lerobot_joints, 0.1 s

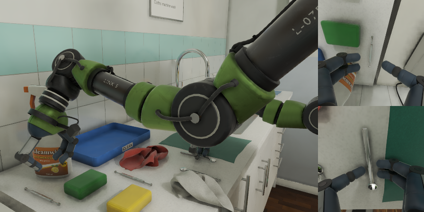R joints 2 7 94 43 -100 95, 508 -159 0, 0 4 -100, 2 -100 -4, 20, tips 0 -19 130, 12 18 130, -12 18 131. L joints -1 35 69 -40 -97 -91, 700 280 101, 14 0 -99, -5 100 -1, 40, tips 0 29 129, 12 -28 131, -12 -28 131. Torso joints 729. Base. Camera 184 599 381, 53 -81 -24, -84 -55 1
{"right_j1.pos": 2.3, "right_j2.pos": 6.9, "right_j3.pos": 94.1, "right_j4.pos": 42.8, "right_j5.pos": -100.1, "right_j6.pos": 94.9, "right_grip.pos": 16, "right_thumb_x.pos": 0.0, "right_thumb_y.pos": -18.9, "right_thumb_z.pos": 129.5, "right_index_x.pos": 11.5, "right_index_y.pos": 18.1, "right_index_z.pos": 130.4, "right_middle_x.pos": -11.5, "right_middle_y.pos": 18.2, "right_middle_z.pos": 130.5, "left_j1.pos": -1.1, "left_j2.pos": 35.4, "left_j3.pos": 68.7, "left_j4.pos": -40.3, "left_j5.pos": -97.0, "left_j6.pos": -91.0, "left_grip.pos": 31, "left_thumb_x.pos": 0.0, "left_thumb_y.pos": 28.9, "left_thumb_z.pos": 129.2, "left_index_x.pos": 11.5, "left_index_y.pos": -27.9, "left_index_z.pos": 130.7, "left_middle_x.pos": -11.5, "left_middle_y.pos": -27.9, "left_middle_z.pos": 130.7, "t1.pos": 729.3, "forward.pos": 0.0, "left.pos": 0.0, "turn_left.pos": 0.0}

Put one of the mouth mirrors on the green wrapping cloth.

{"right_j1.pos": 2.3, "right_j2.pos": 6.8, "right_j3.pos": 93.2, "right_j4.pos": 42.7, "right_j5.pos": -99.3, "right_j6.pos": 94.1, "right_grip.pos": 16, "right_thumb_x.pos": 0.0, "right_thumb_y.pos": -19.0, "right_thumb_z.pos": 129.8, "right_index_x.pos": 11.5, "right_index_y.pos": 18.2, "right_index_z.pos": 130.5, "right_middle_x.pos": -11.5, "right_middle_y.pos": 17.8, "right_middle_z.pos": 131.1, "left_j1.pos": -1.1, "left_j2.pos": 35.5, "left_j3.pos": 68.5, "left_j4.pos": -40.3, "left_j5.pos": -96.9, "left_j6.pos": -90.9, "left_grip.pos": 31, "left_thumb_x.pos": 0.0, "left_thumb_y.pos": 28.6, "left_thumb_z.pos": 129.4, "left_index_x.pos": 11.5, "left_index_y.pos": -28.3, "left_index_z.pos": 130.6, "left_middle_x.pos": -11.5, "left_middle_y.pos": -28.3, "left_middle_z.pos": 130.6, "t1.pos": 729.3, "forward.pos": 0.1, "left.pos": 0.0, "turn_left.pos": 0.0}
